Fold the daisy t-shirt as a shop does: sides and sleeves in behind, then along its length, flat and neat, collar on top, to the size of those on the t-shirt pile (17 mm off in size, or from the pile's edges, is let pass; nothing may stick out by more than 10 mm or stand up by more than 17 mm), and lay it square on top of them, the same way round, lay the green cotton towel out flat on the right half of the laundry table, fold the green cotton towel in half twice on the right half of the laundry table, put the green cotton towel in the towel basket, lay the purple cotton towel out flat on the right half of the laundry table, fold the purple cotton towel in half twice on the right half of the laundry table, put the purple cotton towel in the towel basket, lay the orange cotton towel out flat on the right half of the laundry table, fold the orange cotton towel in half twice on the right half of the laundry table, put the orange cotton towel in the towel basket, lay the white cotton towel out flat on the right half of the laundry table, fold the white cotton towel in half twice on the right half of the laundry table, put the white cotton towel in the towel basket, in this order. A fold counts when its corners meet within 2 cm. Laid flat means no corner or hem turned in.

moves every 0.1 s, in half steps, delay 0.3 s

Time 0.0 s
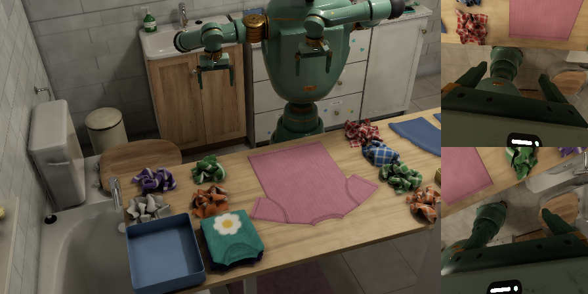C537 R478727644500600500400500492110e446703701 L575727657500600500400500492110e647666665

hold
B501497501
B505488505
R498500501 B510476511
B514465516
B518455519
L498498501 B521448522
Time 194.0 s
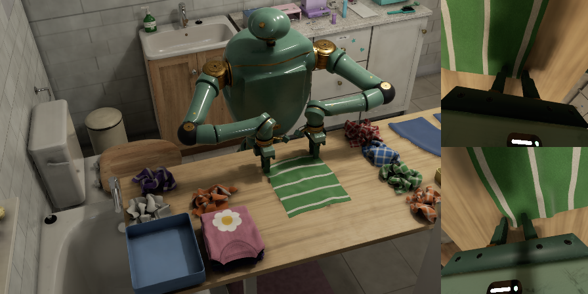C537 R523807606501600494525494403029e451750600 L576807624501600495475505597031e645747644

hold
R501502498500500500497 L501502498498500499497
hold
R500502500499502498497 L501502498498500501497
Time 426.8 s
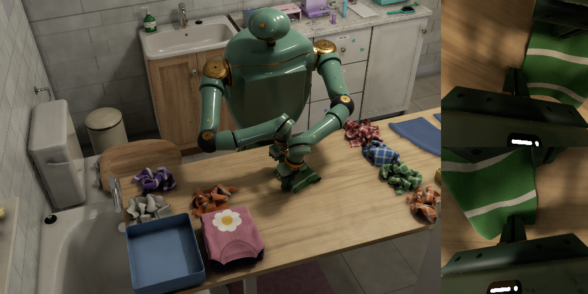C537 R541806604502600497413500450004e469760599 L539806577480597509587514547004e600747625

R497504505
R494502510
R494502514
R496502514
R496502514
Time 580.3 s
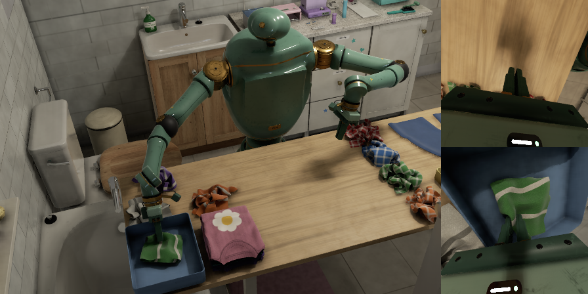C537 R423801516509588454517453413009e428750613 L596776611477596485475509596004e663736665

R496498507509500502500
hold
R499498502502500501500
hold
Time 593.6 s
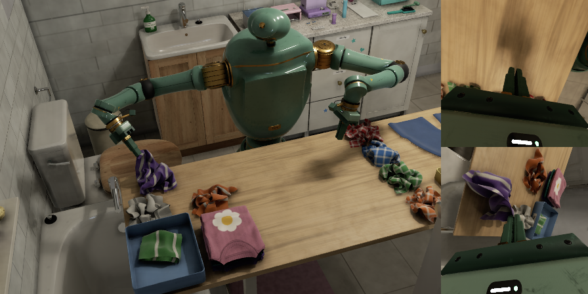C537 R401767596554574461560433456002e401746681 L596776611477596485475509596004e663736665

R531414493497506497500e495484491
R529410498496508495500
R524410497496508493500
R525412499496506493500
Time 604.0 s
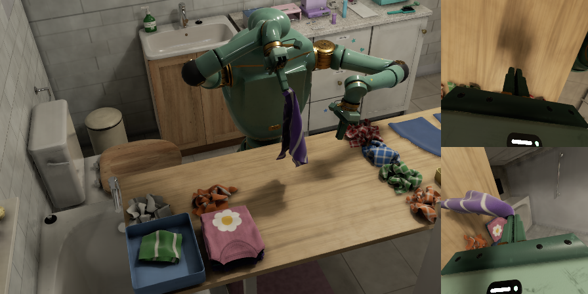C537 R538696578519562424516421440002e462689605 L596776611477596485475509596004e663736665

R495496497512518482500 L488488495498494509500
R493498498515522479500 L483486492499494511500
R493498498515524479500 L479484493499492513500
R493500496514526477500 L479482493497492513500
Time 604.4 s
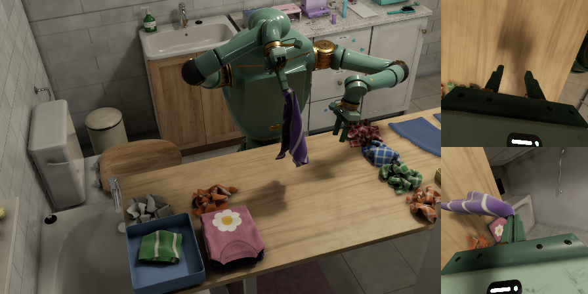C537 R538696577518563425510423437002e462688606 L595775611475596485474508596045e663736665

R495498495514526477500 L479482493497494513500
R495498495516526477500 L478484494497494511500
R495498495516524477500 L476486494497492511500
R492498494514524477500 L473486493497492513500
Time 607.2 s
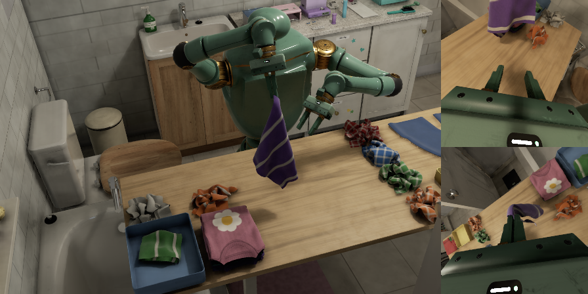C537 R528696568514583446403522508002e456677616 L559756600442562448433500575045e654745654

R497498497507532479500 L473494491492490508500
R497500497507532479500 L473494493491490507500
R497500497507530479500 L473494493491492507500
R497498497505530482500 L475494492491492507500
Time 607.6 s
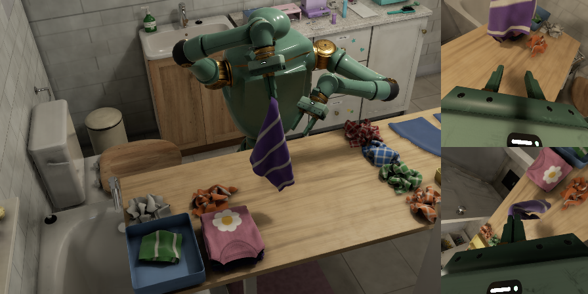C537 R527696567514583447411534531002e455676618 L553755598442556441429500570045e650748650

R498496499504524486500 L482496495493494506500
R498498501504516491500 L489498497495496505500
R498498501501508496500 L493498498
L496500501500498500500
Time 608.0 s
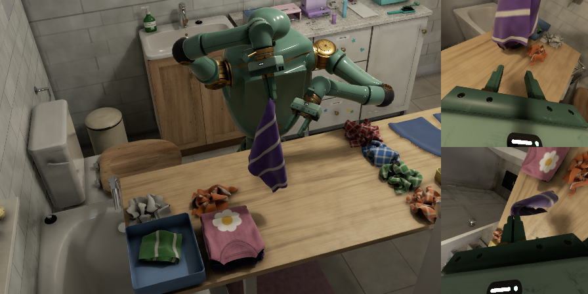C537 R526696566514584447427544552002e455674619 L547754596443549434424500565045e645752646

hold
R501500502 L501498502
hold
hold
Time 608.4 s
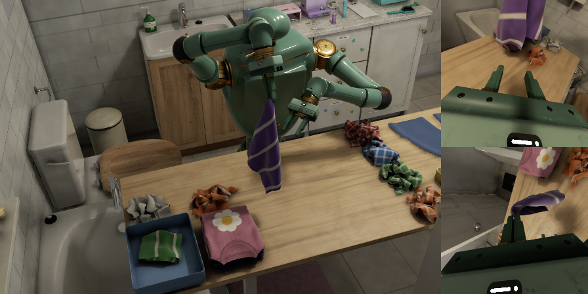C537 R526696565513584447433547558002e455673620 L545754595444547432423500564045e643754645

L500500500
hold
hold
hold
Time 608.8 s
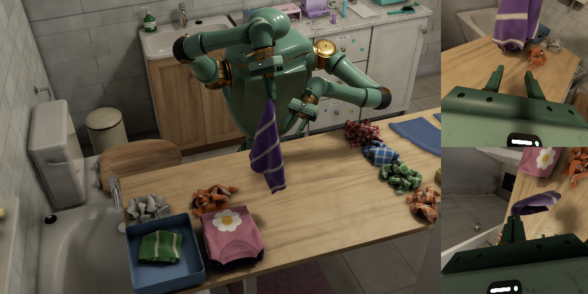C537 R526696565513584447433547558002e455673620 L545754596444547432423500563045e643754645

hold
hold
hold
hold
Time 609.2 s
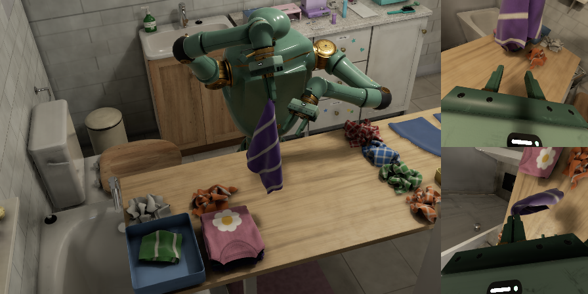C537 R526696565513584447433547558002e455673620 L545754595444547432423500563045e643754645

hold
hold
hold
hold
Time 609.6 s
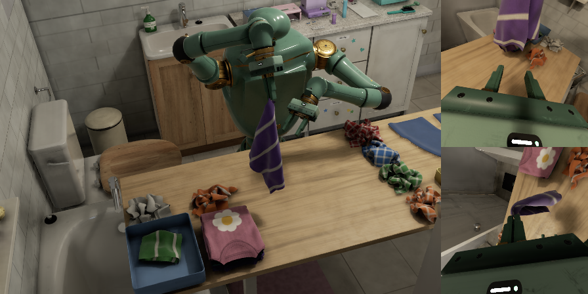C537 R526696565513584447433547558002e455673620 L545754595444547432423500563045e643754645

hold
hold
hold
hold
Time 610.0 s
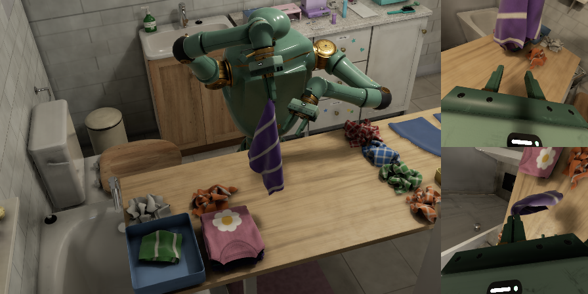C537 R526696565513584447433547558002e455673620 L545754595444547432423500563045e643754645

hold
hold
hold
hold
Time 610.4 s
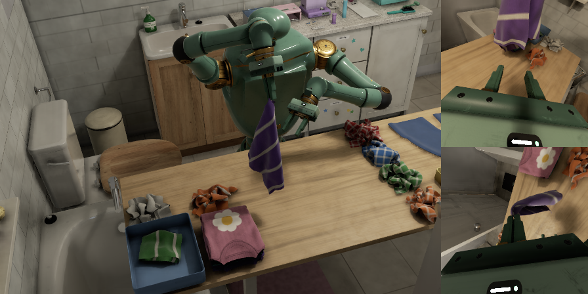C537 R526696565513584447433547558002e455673620 L545754595444547432423500563045e643754645

hold
hold
hold
hold
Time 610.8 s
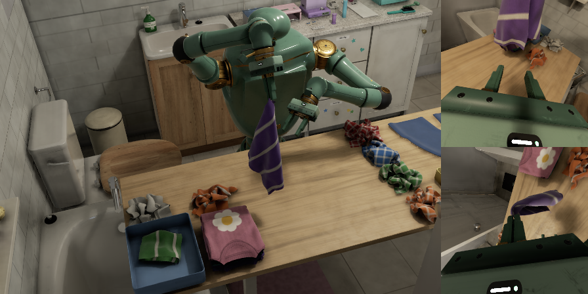C537 R526696565513584447433547558002e455673620 L545754595444547432423500563045e643754645

hold
hold
hold
hold
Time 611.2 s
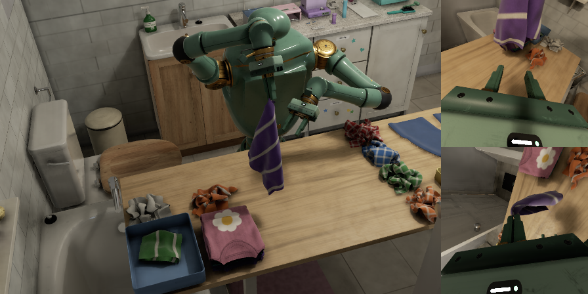C537 R526696565513584447433547558002e455673620 L545754595444547432423500563045e643754645

hold
hold
hold
hold
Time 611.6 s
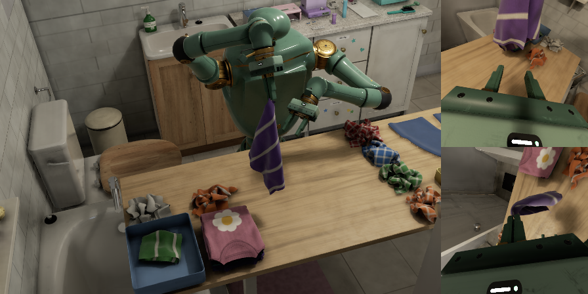C537 R526696565513584447433547558002e455673620 L545754595444547432423500563045e643754645

hold
hold
L487492497496494501489
L474488495494488502500
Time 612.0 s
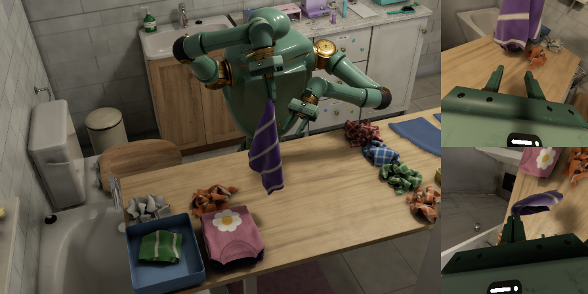C537 R526696565513584447433547558002e455673620 L545754595444547432423500563045e643754645

R498498501501500498500 L458484491492480502500
L451482487488474503500
L449486487488472503500
R501500502 L455490488488474503500
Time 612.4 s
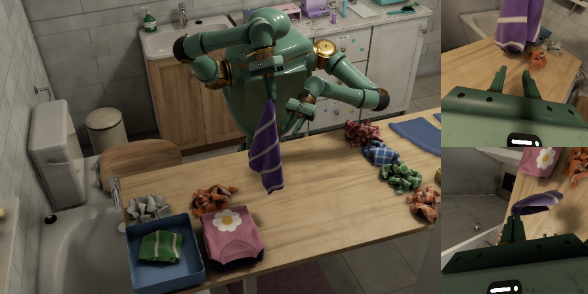C537 R526696566513584447433547558002e455673620 L543753595447545429420500560034e639754642

L465500485490480503500
L471510479494486502500
L478512473496488501500
L481510470496490499500
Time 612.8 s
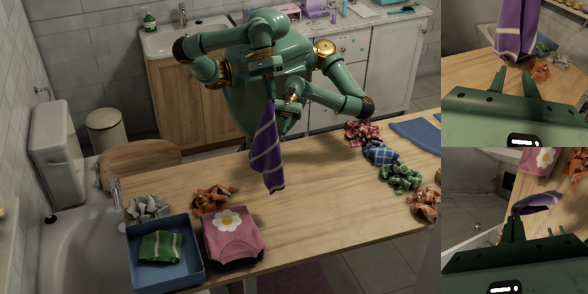C537 R526696565514584448434547558002e455674620 L533750592460538416410503544034e621757633

L486510471
L489510474498500501500e497492497
L494508479e503490497
L498504486e503492497
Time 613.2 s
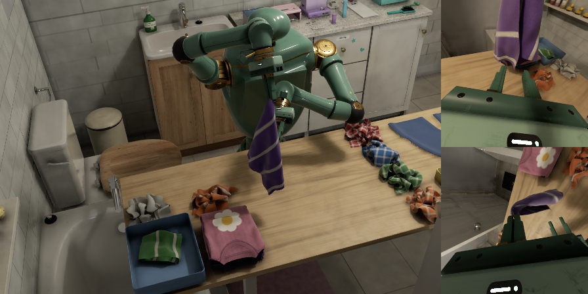C537 R526696565514584448434547558002e455674620 L528752586468535412406503535034e612759631

L500502494
hold
hold
hold
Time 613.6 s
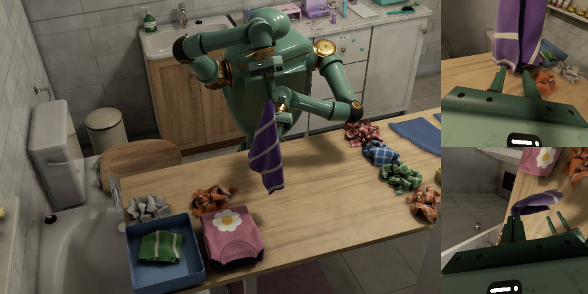C537 R526696565514584448434547558002e455674620 L526754581469534411406503535034e612758630

hold
L496502495
L495506489
L493512483
L494514479
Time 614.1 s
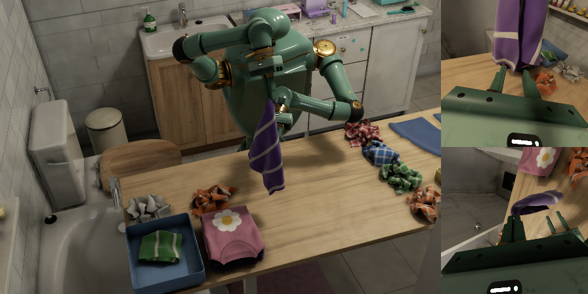C537 R526696565514584448434547558002e455674620 L526754581468534411406503535034e612758630

L494514477
L494514479
L494510485
L495506489
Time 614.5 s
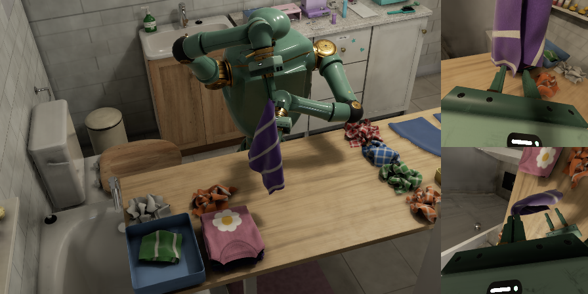C537 R526696565514584448434547558002e455674620 L525757577468534411406504535034e611758630

L496502495
hold
hold
hold
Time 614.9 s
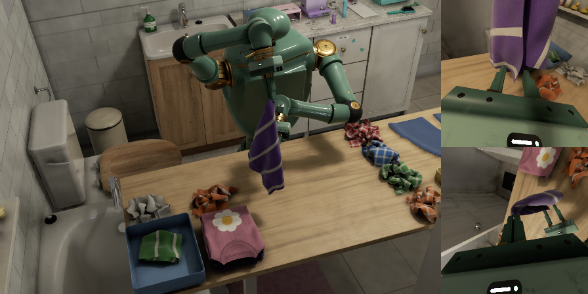C537 R526696565514584448434547558002e455674620 L523759573468534411406503535034e610758630

hold
L500498500500500500495
hold
hold
L501500502500500500495
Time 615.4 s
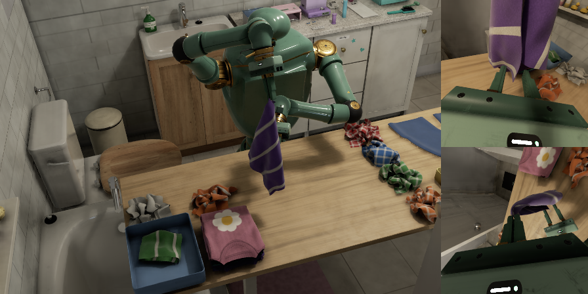C537 R526696565514584448434547558002e455674620 L523759573468534411406503535034e610758630

hold
L501500502500500500495
hold
L499498502500500500495
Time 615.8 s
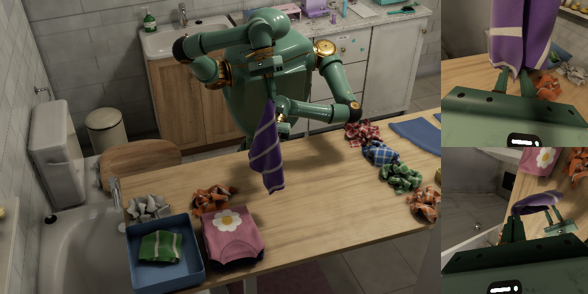C537 R526696565514584448434547558002e455674620 L523759573468534411406503535024e610758630

hold
L500498500500500500496
hold
L500500500500500500497
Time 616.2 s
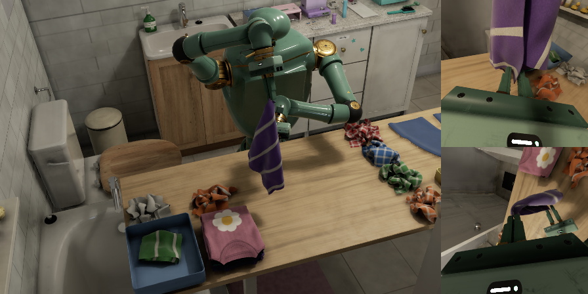C537 R526696565514584448434547558002e455674620 L523759573468534411406503535014e610758630

hold
L499498502500500500497
hold
hold
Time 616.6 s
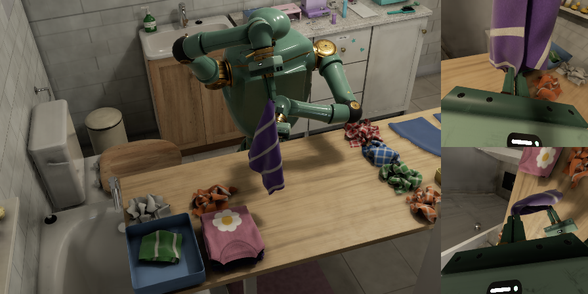C537 R526696565514584448434547558002e455674620 L523759573468534411406503535005e610758630

hold
hold
L501500502500500500505
hold
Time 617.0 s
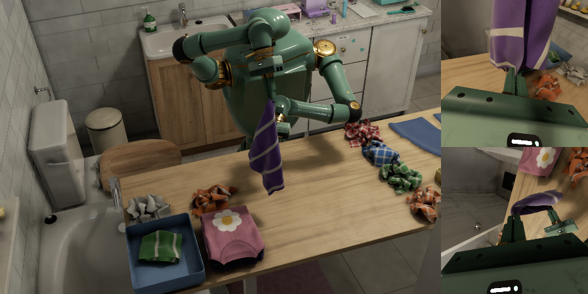C537 R526696565514584448434547558002e455674620 L523759573468534411406503535002e610758630

hold
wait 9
R501498502497494505500 L507498502501502498500
R501500502496486509500 L513498503503506497500
R503500503496478514500 L522498504505508495500e534478501
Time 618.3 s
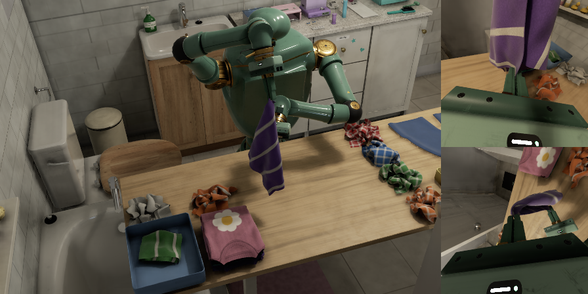C537 R526696565514584448434547558002e455674620 L523759573468534412406503535002e610758630

R502502501495472518500 L528498505507510494500
R502502499493470521500 L530496504509512493500
R502502499493470519500 L530496502508512492500
R502504499493470519500 L529494500508512492500
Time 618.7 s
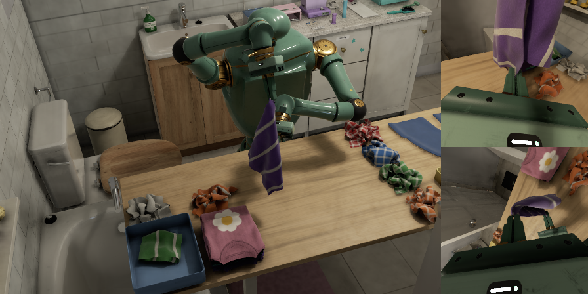C537 R526697566514584447423543548002e455674619 L527759574466537414408505539002e614756630

R502506499493468521500 L527492501509512493500
R503506497493468521500 L529490500509512493500
R503506497493470519500 L531490500508512492500
R501504498493470519500 L533490499508512492500
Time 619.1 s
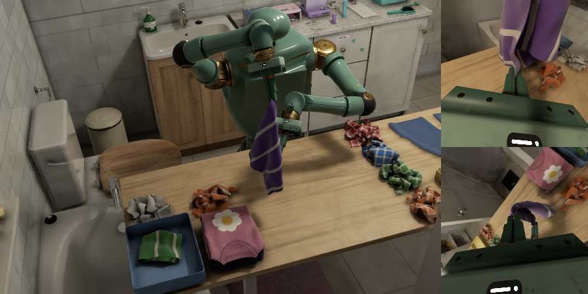C537 R527698565514583446409532527002e455676617 L533758574461544420412508547002e623750631

R501504498493470521500 L535490499508512492500
R503504497493470521500 L535490500508512492500
R505506496493470521500 L537488500506514490500
R503506495493470521500 L539488499504514486500
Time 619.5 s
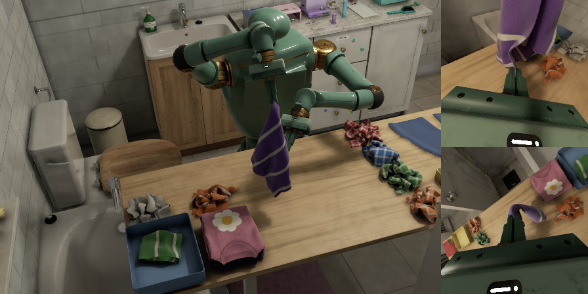C537 R527699564514583445402519504002e455679614 L540756574457551426417510555002e630744633

R503508495493472521500 L541488497503514481500
R503510495493472521500 L545486496502514479500e525456514
R504512493492472523500 L547484497502514479500
R506514490492472523500 L547480497500514479500
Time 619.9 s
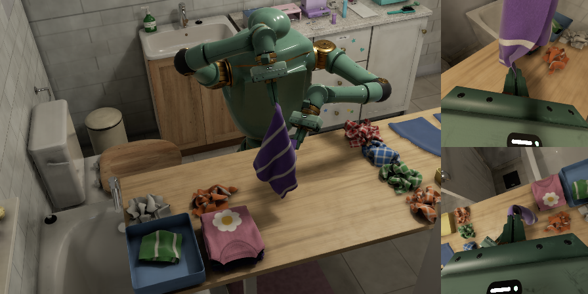C537 R528700563513582445402503481002e456681612 L548754573455558433424514564002e638739637

R506516490492472523500 L548480495500514477500
R505520488494472522500e507528479 L546478493502514477500
R504520486494472522500e505530480 L545476491502512479500
R503520487494472522500e504520486 L545476490500512479500
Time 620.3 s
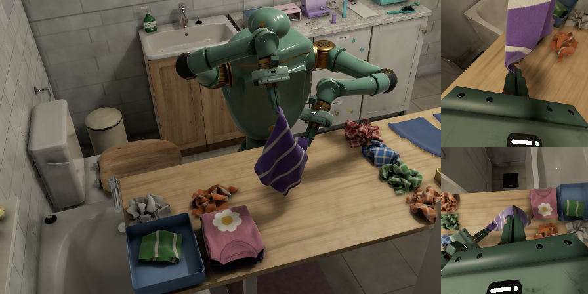C537 R529703561511581443409486461002e457684610 L558751572457565437435525571002e643731640

R503518489492470523500e505516488 L545476490500514479500
R503518489491472521500e501522487 L540476489502514479500
R504518486493472521500 L538480487500514479500
R504522484494472522500 L537480485498512478500
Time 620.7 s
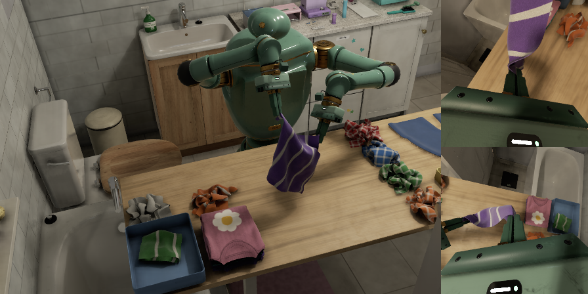C537 R530708558510581442423469444002e459689606 L568746570463572442447535577002e645725642

R504526484494472522500 L539476483495508476500
R504526484492472523500 L538474481493506475500
R504526484494472522500 L537474477491506475500
R504530484494472524500 L536474473492506477500
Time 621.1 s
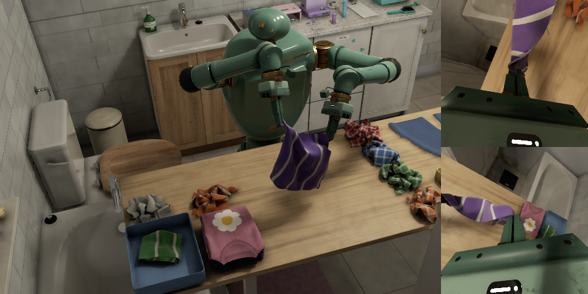C537 R531712554509579440443455432002e460694603 L576742567469578445461542582002e646720643

R503530482494472524500 L534474472492506477500
R505532482494472522500 L531472471492508477500
R505532482494472522500 L531474469492506477500
R506532484494472522500 L530474467491506475500
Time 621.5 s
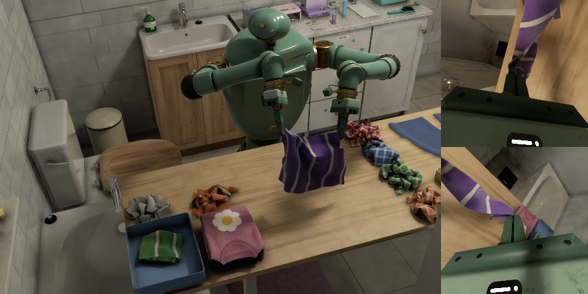C537 R532719551508578438467444424002e460699600 L584736561480579442473553581002e644716642

R504530484494474522500 L528476465492506477500
R501526487495478518500 L521482471493504483500
R502518491497484511500 L515486479494504487500
R501508496 L508490492496502493500
